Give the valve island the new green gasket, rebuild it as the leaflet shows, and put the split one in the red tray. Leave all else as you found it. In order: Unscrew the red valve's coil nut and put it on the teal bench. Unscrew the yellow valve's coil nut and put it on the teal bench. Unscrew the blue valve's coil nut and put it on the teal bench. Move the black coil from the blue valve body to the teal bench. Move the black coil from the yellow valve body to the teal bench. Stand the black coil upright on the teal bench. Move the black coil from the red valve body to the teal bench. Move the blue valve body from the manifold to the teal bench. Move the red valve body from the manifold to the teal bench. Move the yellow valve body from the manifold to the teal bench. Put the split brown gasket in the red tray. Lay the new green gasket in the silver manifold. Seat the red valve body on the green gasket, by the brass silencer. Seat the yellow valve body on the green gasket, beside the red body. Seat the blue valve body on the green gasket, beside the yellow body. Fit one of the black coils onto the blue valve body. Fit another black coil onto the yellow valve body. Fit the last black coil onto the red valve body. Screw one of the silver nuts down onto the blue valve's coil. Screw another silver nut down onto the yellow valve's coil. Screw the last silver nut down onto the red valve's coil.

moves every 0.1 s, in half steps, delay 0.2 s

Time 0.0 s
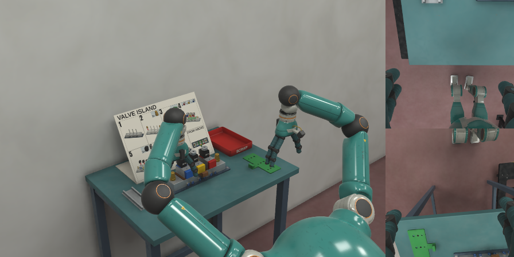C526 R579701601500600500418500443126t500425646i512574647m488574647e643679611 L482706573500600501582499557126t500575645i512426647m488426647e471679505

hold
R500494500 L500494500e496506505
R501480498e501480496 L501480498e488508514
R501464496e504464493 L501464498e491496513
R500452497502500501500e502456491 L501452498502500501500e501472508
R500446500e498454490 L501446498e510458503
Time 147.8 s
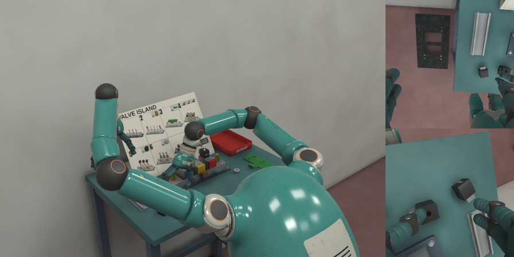C526 R477734598469591474421460454063t500460646i512539646m488540647e555690660 L428687579500600501579499561126t500575645i512426647m488426647e440664514

R477504483539406504500e451490453
R479502482533406502500e454486450
R479502482530406499500
R480504483528404498500
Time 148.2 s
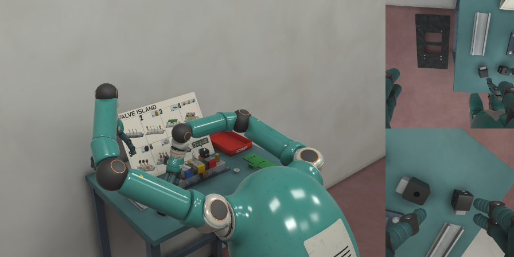C526 R472735594482597485482481403063t500460646i512539646m488540647e541688648 L428687579500600501579499561126t500575645i512426647m488426647e440664514

R479504482525402495500
R479504482522404493500e461496440
R480504483518410492500e466494442
R485504487512430492500
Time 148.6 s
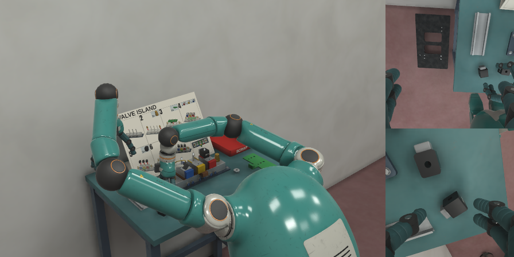C526 R467736591494600494551498414063t500460646i512539646m488540647e532688635 L428687579500600501579499561126t500575645i512426647m488426647e440664514

R491502492507452495500
R495500496504476498500
hold
hold
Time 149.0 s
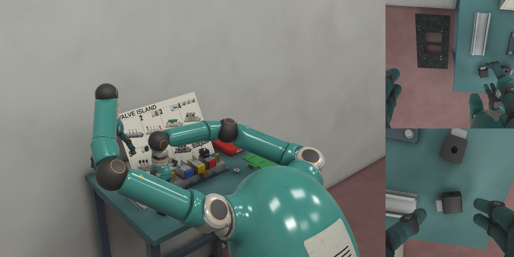C526 R465736589500600500579500439063t500460646i512539646m488540647e528688628 L428687579500600501579499561126t500575645i512426647m488426647e440664514

R498516499t500504500i500496500m500496500
R497530500t500505500i500495500m500495500
R497540500t500505500m500495500
R498540499t500505500i500495500m500495500
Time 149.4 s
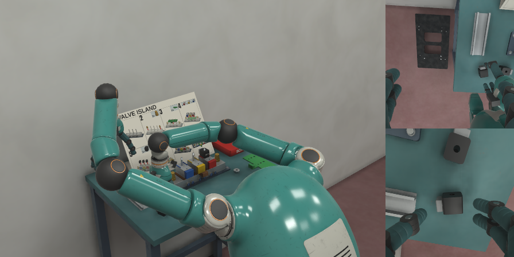C526 R465739589500600500579500439057t500463646i512537646m488537647e527690628 L428687579500600501579499561126t500575645i512426647m488426647e440664514

R500536497t500505500i500495500m500495500
R498528499t500505500i500495500m500495500
R499516502t500506500i500495500m500495500
Rt500506500i500496500m500495500
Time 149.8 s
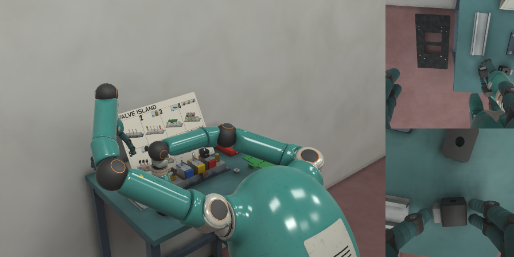C526 R465747589500600500579500439046t500468646i512531646m488532647e527694629 L428687579500600501579499561126t500575645i512426647m488426647e440664514

Rt500501500i500499501m500499500
R500500500t500506498i500496499m500496499
Rt500512496i500491498m500491498
Rt500516495i500488497m500487497
R500498500500498500500
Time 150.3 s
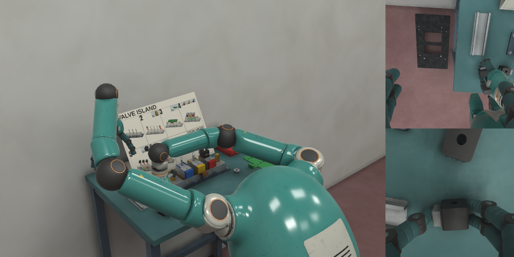C526 R465747589500600500579500439041t500471646i512530647m488530647e527695629 L428687579500600501579499561126t500575645i512426647m488426647e440664514

R503492500500492500500t500515496i500487497m500487497
R506486500500482500500
R513488498500458500500i500488497e506492508
R517494496499438502500e506492511
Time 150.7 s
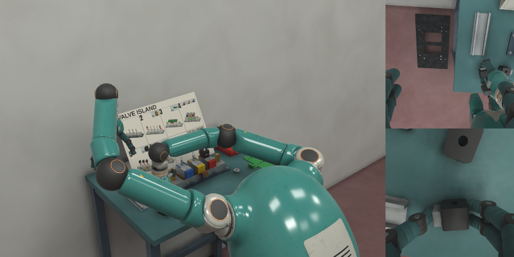C526 R465746589500600500582500443040t500472645i512529646m488529647e527695629 L428687579500600501579499561126t500575645i512426647m488426647e440664514

R517498496499436502500
R515502497500446500500
R510506498500466500500
R504514498500486500500
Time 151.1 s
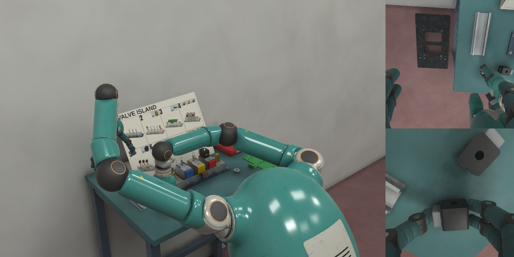C526 R469745588500600500599500485040t500472645i512529646m488529647e529694632 L428686579500600501579499561126t500575645i512426647m488426647e440665514

R500510500
hold
R500500500500500500500
hold
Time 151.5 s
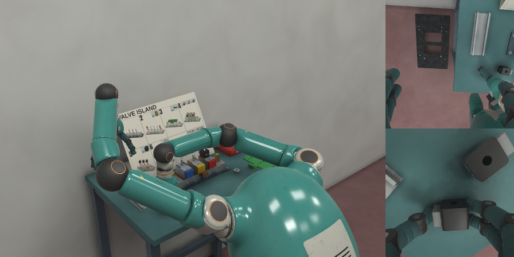C526 R469747588500600500600500492040t500472645i512529646m488529647e529696633 L428687579500600501579499561126t500575645i512426647m488426647e440665514

Rt500512497i500491498m500490498
Rt500504499i500497499m500497499
Rt500499500i500501500m500501500
Rt500498500i500502500m500502500
R500500500503500500500t500497500i500503500m500503500
R500500497517500499500t500496500i500504500m500504500
R500500494534500497500t500494500i500505500m500505500
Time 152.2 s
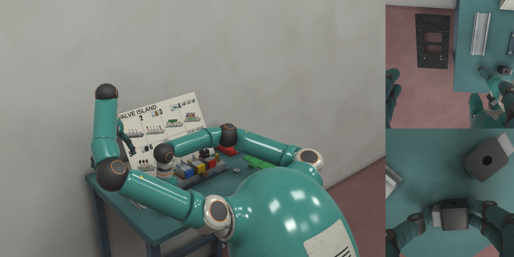C526 R469747588500600500600500492044t500470646i512531646m488531647e529696632 L428687579500600501579499561126t500575645i512426647m488426647e440665514

R499500492549500495500
R501500490559500496500
R501502490565500495500e473474387
R501506490562500495500t500499500e481474381
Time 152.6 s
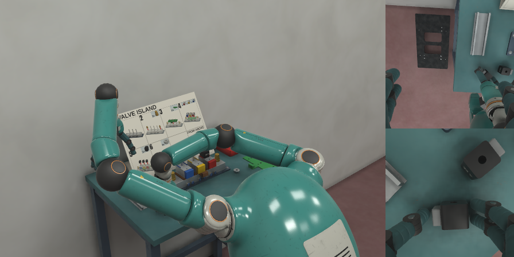C526 R469747587503596528600500492054t500464645i512535646m488535647e525691622 L428687579500600501579499561126t500575645i512426647m488426647e440665514

R499506492554500496500e489490396
R500506494542500497500
R500506500525500498500
hold
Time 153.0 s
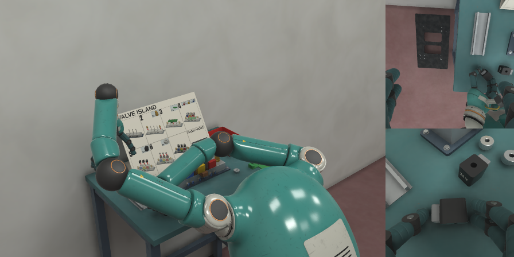C526 R469747586506576565600500492055t500463645i512536646m488535646e521687598 L428687578500600501579499561126t500575645i512426647m488426647e440664514

hold
hold
R499502502t500504500i500496500m500497501
R497500500t500505500i500495500m500496500
Rt500505500m500495500
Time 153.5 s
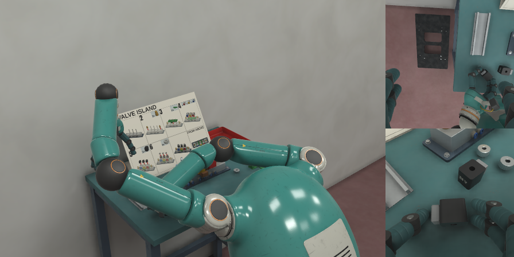C526 R469746586506570571600500491054t500464645i512535646m488535646e520689592 L428687579500600501579499561126t500575645i512426647m488426647e440664514

R499500502t500505500i500495500m500495500
Rt500505500i500495500m500495500
Rt500505500i500495500m500495500
Rt500501500i500499500m500499500
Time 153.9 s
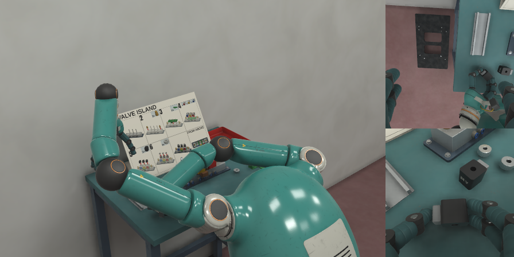C526 R469746586506571571600500492042t500470646i512529647m488530647e520688593 L428687579500600501579499561126t500575645i512426647m488426647e440664514

Rt500508498i500495499m500495499
Rt500515495i500489497m500489497
Rt500521493i500485496m500485496
Rt500519494i500485496
Rt500519494i500484496m500484496
R500498500
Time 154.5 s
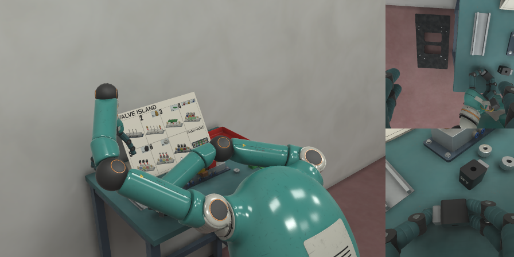C526 R469746586506571571600500492040t500472645i512529646m488529646e520688593 L428687579500600501579499561126t500575645i512426647m488426647e440664514

R500490500501508508500
R500478500501520520500
R500468500502528528500
R500466500503532534500
R500474500503540539500e504482495
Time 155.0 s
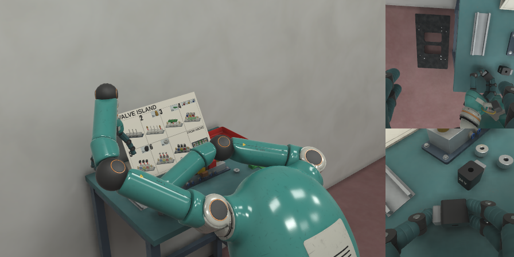C526 R469744586506571570599507485039t500472645i512528646m488529646e520687593 L428687579500600501579499561126t500575645i512426647m488426647e440664514

R500486500504550548500e502488494
R498494499506560558500e501496493
R498498499506568566500
R501500498507570569500
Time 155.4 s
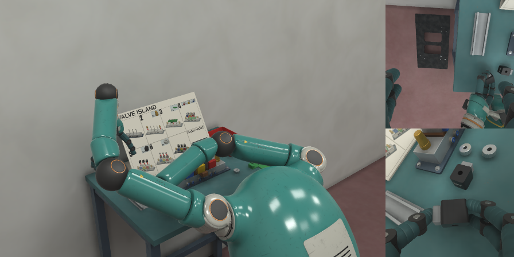C526 R469739586505571570578541453039t500472645i512528646m488529646e521684592 L428686579500600501579499561126t500575645i512426647m488426647e440664514

R501502498507572569500e502496494
R500502500505572571500
R498500499505570571500
R500500497504570569500
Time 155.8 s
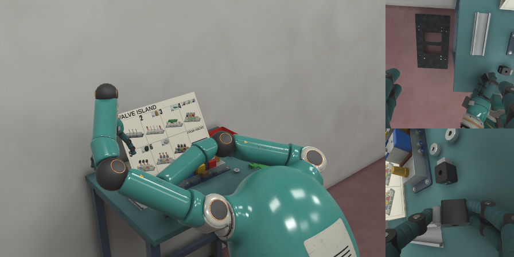C526 R469739586506570571516569430039t500472645i512528646m488529646e522683591 L428687579500600501579499561126t500575645i512426647m488426647e440664514

R501500498505572568500e502496494
R500502500507572569500
R498502499507570569500
R501506498505566565500
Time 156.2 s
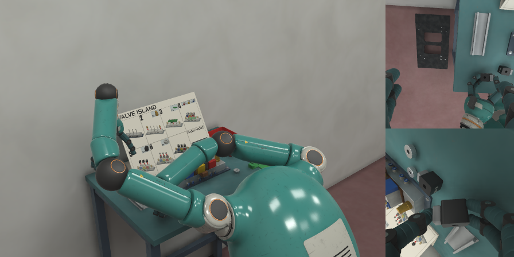C526 R469739586506571570445561443039t500472645i512528646m488529646e522683591 L428687579500600501579499561126t500575645i512426647m488426647e440664514

R501512498504560559500
R500520500505554552500e500506497
R500526500505548546500e500506494
R500522500503538537500
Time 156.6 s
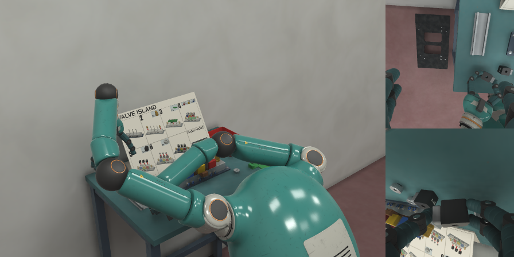C526 R469740586506571570408531477039t500472645i512528646m488529646e522683591 L428687579500600501579499561126t500575645i512426647m488426647e440664514

R500516500502528528500
R500510500501514517500
R500504500500504506500
hold
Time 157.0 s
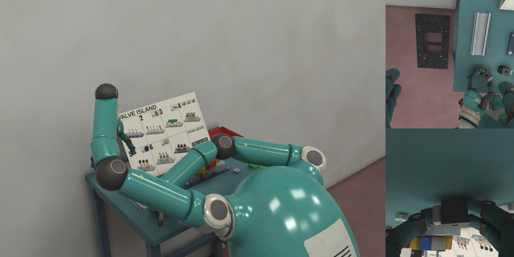C526 R469745586506571570400503506039t500472645i512528646m488529646e521685590 L428687579500600501579499561126t500575645i512426647m488426647e440664514

hold
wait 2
R498502499
R498506499
R500510500
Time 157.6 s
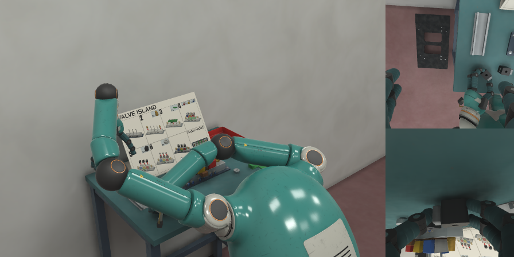C526 R469746586506571570400500508039t500472645i512528646m488529646e521685590 L428687579500600501579499561126t500575645i512426647m488426647e440664514

R500500500
hold
hold
hold
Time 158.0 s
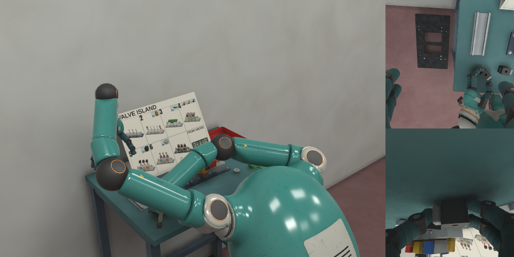C526 R469746586505571570400500508039t500472645i512528646m488528646e521686590 L428687579500600501579499561126t500575645i512426647m488426647e440664514

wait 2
Rt500517495i500486497m500486497
Rt500508498i500494499m500494499
Rt500499500i500501500m500501500
Rt500498500i500502500m500502500
R500500500t500498500i500503500m500503500
Rt500497500i500504500m500504500
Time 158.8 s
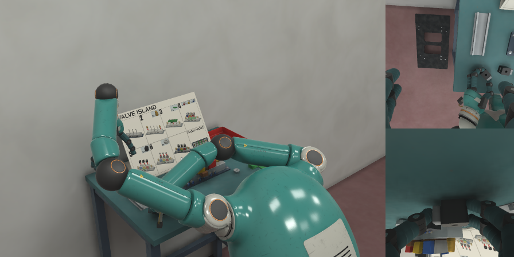C526 R469746586506571570400500508042t500470645i512529646m488530647e521686590 L428687579500600501579499561126t500575645i512426647m488426647e440664514

Rt500490500i500510500m500509500
Rt500491500i500511500
Ri500507500
Rm500502500
